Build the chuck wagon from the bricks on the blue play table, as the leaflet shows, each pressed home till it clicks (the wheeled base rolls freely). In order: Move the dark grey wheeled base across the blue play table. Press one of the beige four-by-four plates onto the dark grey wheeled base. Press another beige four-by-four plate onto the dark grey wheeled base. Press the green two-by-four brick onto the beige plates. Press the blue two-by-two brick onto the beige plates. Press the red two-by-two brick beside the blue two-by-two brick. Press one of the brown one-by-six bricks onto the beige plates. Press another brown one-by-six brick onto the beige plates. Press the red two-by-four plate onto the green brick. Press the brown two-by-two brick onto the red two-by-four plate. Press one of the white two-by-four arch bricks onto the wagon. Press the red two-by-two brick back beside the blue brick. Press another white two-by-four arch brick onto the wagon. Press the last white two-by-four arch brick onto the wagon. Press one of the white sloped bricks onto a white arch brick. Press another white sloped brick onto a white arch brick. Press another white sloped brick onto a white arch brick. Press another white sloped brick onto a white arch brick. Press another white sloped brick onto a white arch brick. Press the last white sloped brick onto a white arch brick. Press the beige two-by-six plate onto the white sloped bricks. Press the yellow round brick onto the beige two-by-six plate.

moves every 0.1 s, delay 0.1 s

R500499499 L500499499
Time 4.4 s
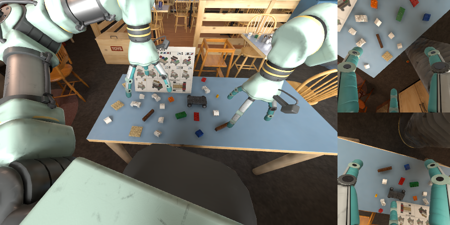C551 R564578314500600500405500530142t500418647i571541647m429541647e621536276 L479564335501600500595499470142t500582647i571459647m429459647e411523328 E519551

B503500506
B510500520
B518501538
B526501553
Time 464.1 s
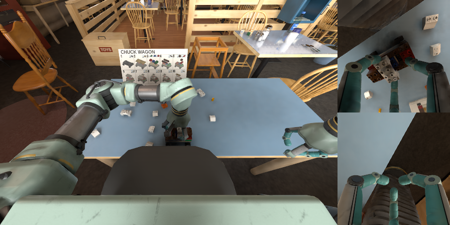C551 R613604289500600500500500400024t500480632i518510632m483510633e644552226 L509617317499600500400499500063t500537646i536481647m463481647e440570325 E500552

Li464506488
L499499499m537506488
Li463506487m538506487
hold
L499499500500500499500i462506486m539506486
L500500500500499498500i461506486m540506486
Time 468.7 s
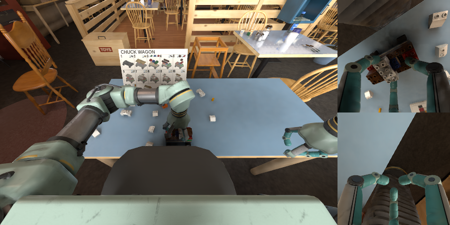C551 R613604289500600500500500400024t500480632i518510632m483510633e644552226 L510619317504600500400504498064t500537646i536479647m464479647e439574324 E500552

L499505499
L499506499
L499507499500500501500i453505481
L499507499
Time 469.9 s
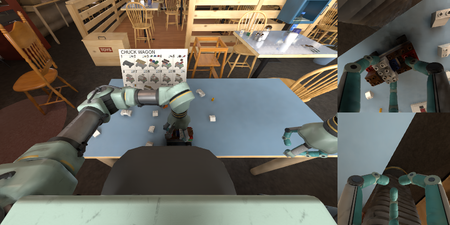C551 R613604289500600500500500400024t500480632i518510632m483510633e644552226 L511621317505600500400505499065t500537646i536478646m464478646e439575325 E500552

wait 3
L498509499i454507482
L497507499
L497505499t500500501
L497503500
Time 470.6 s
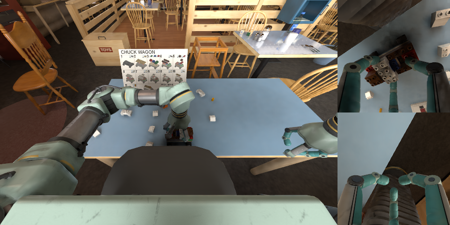C551 R613604289500600500500500400024t500480632i518510632m483510633e644552227 L511621317504600500400504499065t500537646i536478646m464478646e440575325 E500552

L498501500
L498499500m544509482
hold
Li455507482
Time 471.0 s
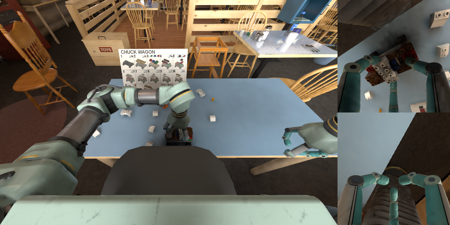C551 R613604289500600500500500400024t500480632i518510632m483510633e644552226 L510620317504600500400504499065t500537647i536478646m464478647e439575325 E500552

hold
Lt500499499
Li455508482
hold
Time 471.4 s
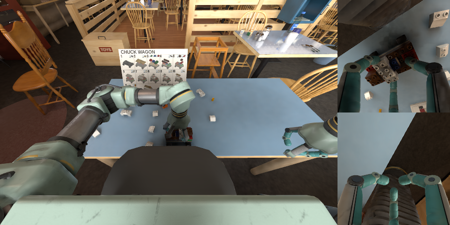C551 R613604289500600500500500400024t500480632i518510632m483510633e644552226 L510620317503600500400503499065t500537647i536478646m464478647e440574324 E500552

Lt500506500i459505485m540506485
Lt500516500i465500489m533502489
Lt500517500i469498491m530499491
Lt500511500i470497491m528499492
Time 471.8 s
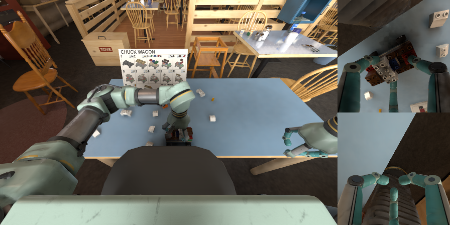C551 R613604289500600500500500400024t500480632i518510632m483510633e644552226 L510620317503600500400503499071t500545647i537478647m464478647e440574324 E500552

Lt500511500i472496492m526498492
Lt500513500i474495493m524497493
Lt500515500i476495493m523496494
Lt500517500i478494494m521495495
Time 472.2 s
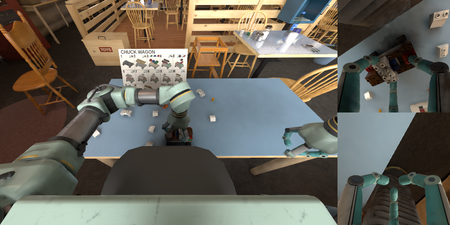C551 R613604289500600500500500400024t500480632i518510632m483510633e644552226 L510620317503600500400503498072t500545646i537477646m463477646e440574324 E500552

Lt500519500i479493495m519494496
Lt500520500i481493496m518494496
Lt500521499i483492496m516493496
Lt500522499i485492497m514492497
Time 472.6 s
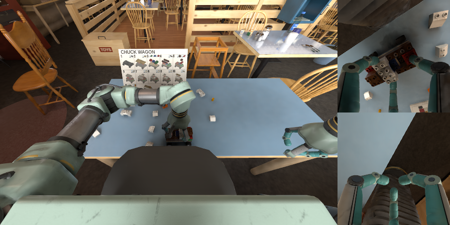C551 R613604289500600500500500400024t500480632i518510632m483510633e644552226 L510620317503600500400503498078t500551646i536474646m463475646e440574325 E500552

Lt500507500i487496498m514495498
Lt500492501i489500498m513497498
Lt500488501i490501499m511499499
Li491503499m510501499
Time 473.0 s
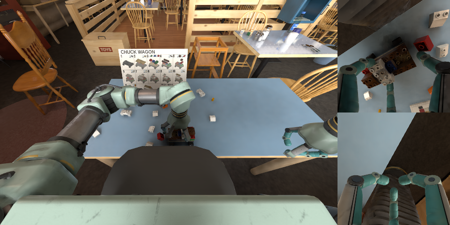C551 R613604289500600500500500400024t500480632i518510632m483510633e644552226 L510620317503600500400503498092t500561646i537466645m463466645e440574324 E500552

Lt500495500i493504500m508502500
Li494504500m507502500
Li495504500m505503500
Li497504500m504503500
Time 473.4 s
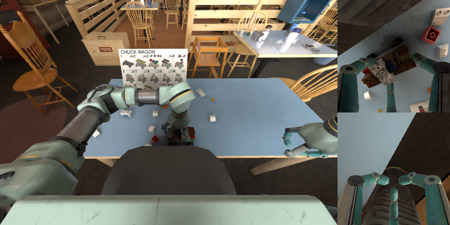C551 R613604289500600500500500400024t500480632i518510632m483510633e644552226 L510620317503600500400503498087t500554646i538467646m462468646e440574324 E500552

Li498504500m503503500
Li499504500m501502500
Li501503500m500502500
Li502503501m499501501
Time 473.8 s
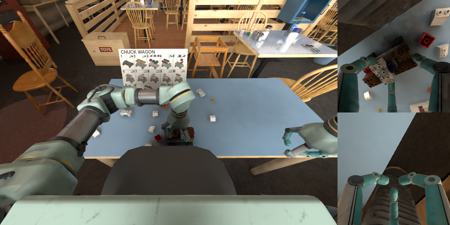C551 R613604289500600500500500400024t500480632i518510632m483510633e644552226 L510620317503600500400503498085t500554646i539471646m461471646e440574324 E500552

Li502501501m497501501
Li506501500m496501500
L500499499i506500500m494502500
Li505500500
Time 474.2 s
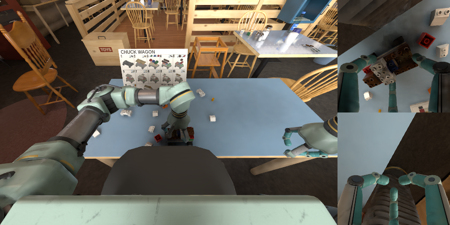C551 R613604289500600500500500400024t500480632i518510632m483510633e644552226 L510620317503600500400503498088t500554646i543473647m458472647e440574324 E500552

Lm496500500
L499499499
hold
L499495499
L499489499
L498479499
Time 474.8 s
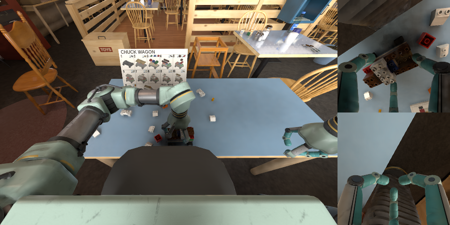C551 R613604289500600500500500400024t500480632i518510632m483510633e644552226 L510620317503600500400503498092t500554646i546473647m453473647e440574324 E500552

L497470500
L489468504500497500500
L476472510500490500500
L464481516500483501500
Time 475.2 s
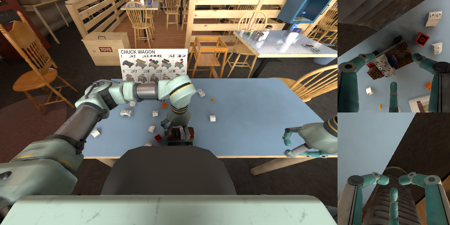C551 R613604289500600500500500400024t500480632i518510632m483510633e644552226 L509613317503600500400503498092t500554646i546473647m453473647e439569326 E500552

L456489519500479501500
L452496521500477501500
L450499521500476500500
L449500521500476500500
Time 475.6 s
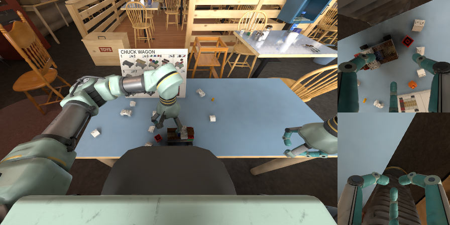C551 R613604289500600500500500400024t500480632i518510632m483510633e644552226 L498609323502600501402502478092t500554646i546473647m453473647e428567325 E500552

L449501521500476500500
L449501522500476501500
L449501522500476501500
L449500523500477501500
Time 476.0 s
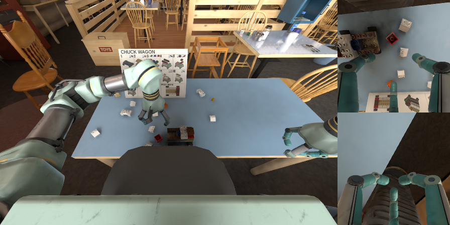C552 R614605289500600500500500400024t500480632i518510632m483510633e645553226 L483610331502600501411502454092t500554646i546473647m453473647e414569321 E500552

L449500523500476501500
L449500523500476501500
L450500523500476501500
L451501522500477500500
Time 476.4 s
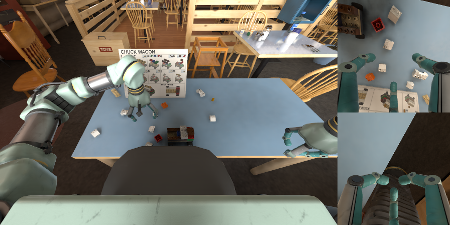C552 R614605289500600500500500400024t500480632i518510632m483510633e645553226 L468610338501600501426501433092t500554646i546473647m453473647e402568316 E500552

L451501522500477500500
L451501522500476500500
L451501521499476501500
L451504520499476501500
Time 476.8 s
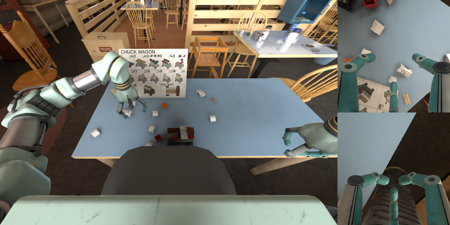C552 R615605289500600500500500400024t500480632i518510632m483510633e645553226 L453611346501600501445501416092t500554646i546473647m453473647e393568310 E500552

L453508520500476501500
L459515518500477500500
L470525513500478500500
L482530507500483500500e500527492
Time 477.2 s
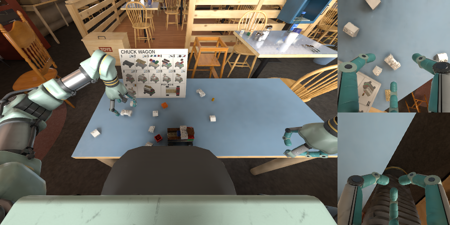C552 R615605289500600500500500400024t500480632i518510632m483510633e645553226 L438613352500600500469500405092t500554646i546473647m453473647e388569306 E500552

L491529502
L496522500
L498513499500498500500
hold
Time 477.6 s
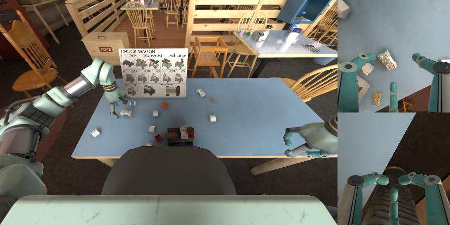C552 R615604289500600500500500400024t500480632i518510632m483510633e645553226 L434622354500600499483499401092t500554646i546473647m453473647e387576303 E500552

hold
hold
hold
Ri500500501
Rt500493506i506503506m494504506
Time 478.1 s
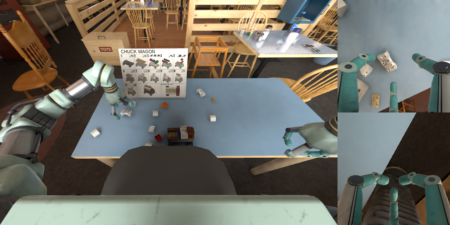C552 R615604289500600500500500400024t500480632i518510632m483510633e645553226 L434624354500600499484499401092t500554646i546473647m453473647e387577303 E500552

Rt500478514i522513515m477513515
Rt500458515i538522515m462522515
Rt500451508i544525507m456525507
Ri530517500m471517500
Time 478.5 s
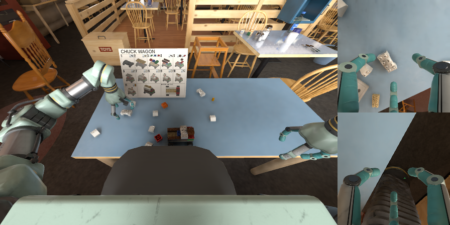C552 R615604289500600500500500400091t500447649i546527649m454527649e645553226 L434624354500600499484499401092t500554646i546473647m453473647e387577303 E500552

Rt500479497i517510497m483510497
hold
hold
hold
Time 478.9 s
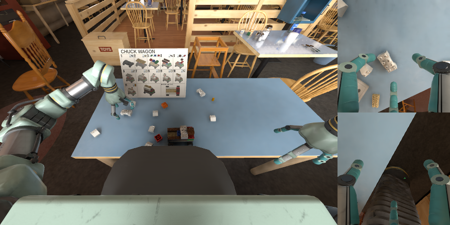C552 R615604289500600500500500400142t500418647i570541647m430541647e645553226 L434624354500600499484499401092t500554646i546473647m453473647e387577303 E500552

R492498502t500502500i499500499m501499499
R483498505t500514500i492495499m508495499
R470498511500501500500t500513500i490494500m510494500
R460499515500502500500t500510500i490494500m510494500
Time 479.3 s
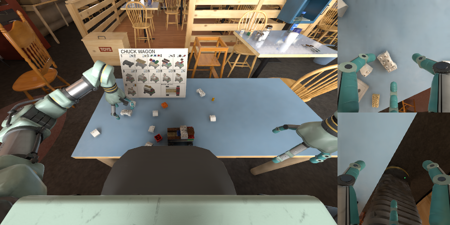C552 R612604290500600500500500400133t500427647i565538647m435537647e645552228 L434624354500600499484499401092t500554646i546473647m453473647e387577303 E500552

R450498519500504500500t500506500i490494500m510494500
R443497521500505500500t500505500i490494500m510494500
R438496522500506500500t500505500i490494500m510494500
R437497522500507500500t500506500i490494500m510494500e485487579
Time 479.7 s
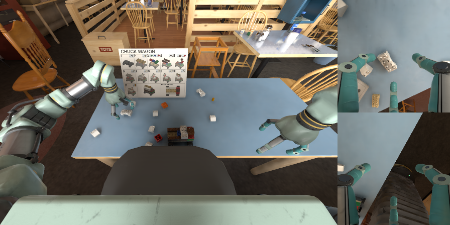C552 R597604296501600500496500400107t500436647i552530647m447530647e645550243 L434624354500600499484499401092t500554646i546473647m453473647e387577303 E500552

R436497522500507500500t500507500i490494500m510494500
R436497521500507500500t500508500i490494500m510494500
R435497521500507501500t500508500i490494500m510494500
R435498521500507501500t500509500i490494500m510494500
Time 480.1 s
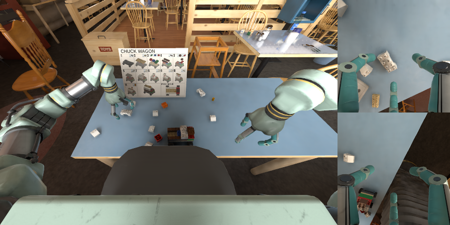C552 R577603304501600500489500401083t500445647i540523647m459523647e640546268 L434623354500600499484499401092t500554646i546473647m453473647e387577303 E500552

R435498521500507501500t500508500i489494500m511494500
R435497519501507500500t500511500i495498500m505498500
R434498517501506500500t500512500i495497500m505497500
R434498514501506501500t500512500i497498500m503498500
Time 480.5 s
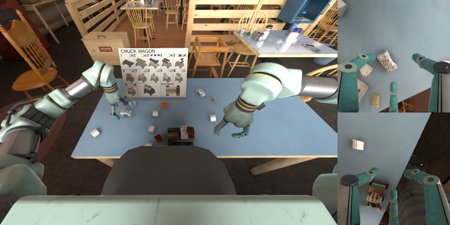C552 R557603310501600500481500402060t500457647i530518647m469518647e627545292 L434623354500600499484499401092t500554646i546473647m453473647e388577302 E500552

R433500508500506501500t500503499i495497499m506497499
R433501503500507501500t500510497i485491495m515491495
R432501500500507500500t500503499i497498499m503498499 L500498499
R432501498500507500500t500510498i492496497m507496497
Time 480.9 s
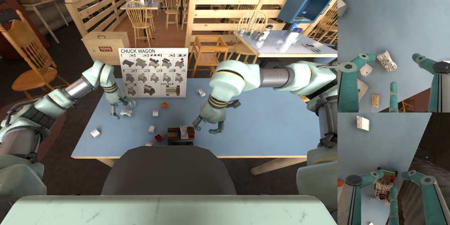C552 R536603313501600500474500403037t500468645i521512644m480512645e609546310 L434623354500600499484499401092t500554646i546473647m453473647e388577302 E500552

R432500498500507500500t500499501i507504502m492505502
R433500498500507501500i507504502m493504502
R433501498500507501500
R433503498501506501500t500499501
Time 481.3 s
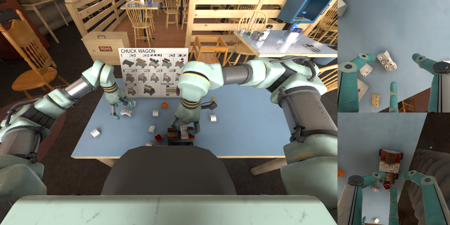C552 R515603313501600499467500406044t500469646i525515646m474515646e587548322 L434623354500600499484499401092t500554646i546473647m453473647e388577302 E500552

R435509498501506501500
R441517497500506500500
R457529497500506500500
R474538496500505501500
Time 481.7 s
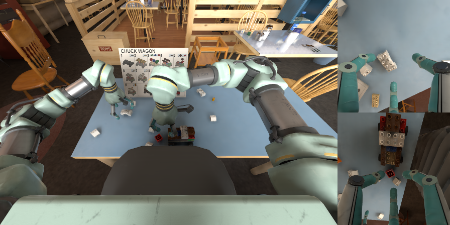C552 R495607313501600499461500408047t500469647i527516646m473516646e565550327 L434623354500600499484499401092t500554646i546473647m453473647e388577302 E500552

R488539497
R496533497
R498521498
hold
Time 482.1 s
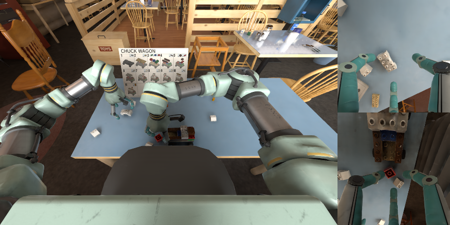C552 R490618312500600499458500409047t500469647i527516646m473516646e559559327 L434623354500600499484499401092t500554646i546473647m453473647e388577302 E500552

hold
hold
hold
R501505499
R500510499
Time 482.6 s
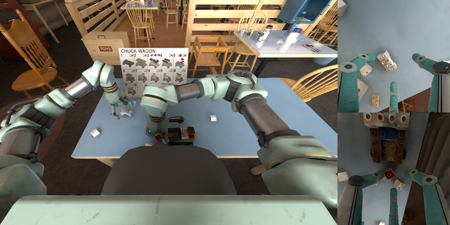C552 R490620312500600500458500409047t500469647i527516646m473516646e559561327 L434623354500600499484499401092t500554646i546473647m453473647e388577302 E500552

R500514499
R500515498
R500516498
R499516499
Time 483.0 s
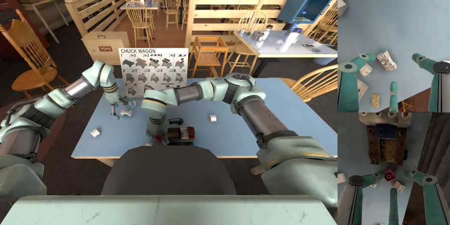C552 R490624312500600499458500409047t500469647i527516646m473516646e558564327 L434623354500600499484499401092t500554646i546473647m453473647e388577302 E500552

R499516499
R499516499
R499516499
R500515499
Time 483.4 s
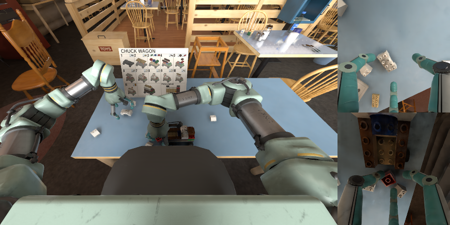C552 R489630312500600499458500409047t500469647i527516646m473516646e558567326 L434623354500600499484499401092t500554646i546473647m453473647e388577302 E500552

R500511499
hold
hold
hold
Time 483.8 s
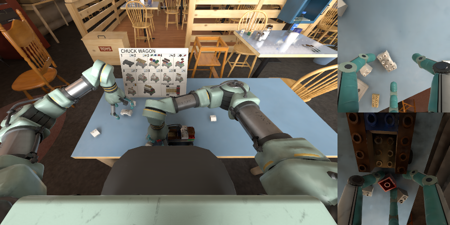C552 R489634312500600499458500409047t500469647i527516646m473516646e558570326 L434623354500600499484499401092t500554646i546473647m453473647e388577302 E500552

R501499499
hold
hold
R501497499
R501496499
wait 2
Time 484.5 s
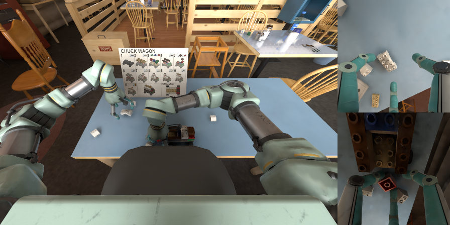C552 R489634312500600500458500409047t500469647i527516646m473516646e558570326 L434623354500600499484499401092t500554646i546473647m453473647e388577302 E500552

hold
hold
Rt500509500i493496500m507496500
Rt500512500i490494500m510494500
Rt500508500i493496500m507496500
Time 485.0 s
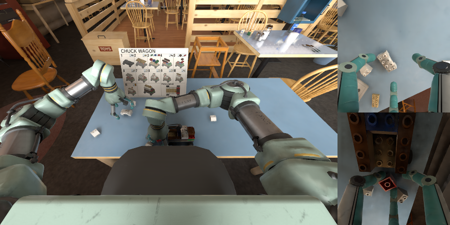C552 R489633312500600499458500409039t500474647i524514646m476514647e558570326 L434623354500600499484499401092t500554646i546473647m453473647e388577302 E500552

Rt500502498i497498498m504497498
Rt500505497i496498497m507494496
hold
Rt500508498i495497499m507493497
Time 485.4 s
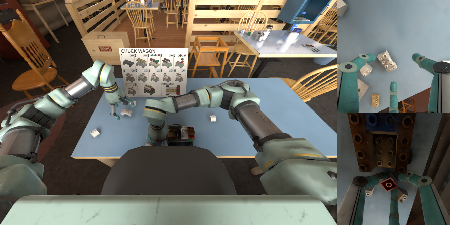C552 R489633312500600500458500409030t500476646i517510644m479514646e558570326 L434623354500600499484499401092t500554646i546473647m453473647e388577302 E500552

hold
hold
hold
Rm506491497
hold
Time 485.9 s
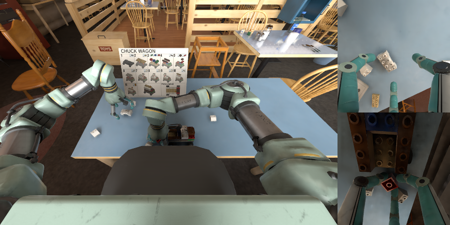C552 R489633312500600499458500409026t500477647i513508644m479514646e558570326 L434623354500600499484499401092t500554646i546473647m453473647e388577302 E500552

hold
R501491499
R501482499
R501469499
R501459499
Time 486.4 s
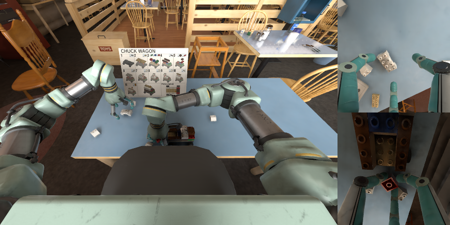C552 R489631312500600500458500409026t500477647i513507644m479514646e558569326 L434623354500600499484499401092t500554646i546473647m453473647e388577302 E500552

R504449499500502500500m506490496
R508443499500504500500
R514444500500510500500
R519451502500515500500
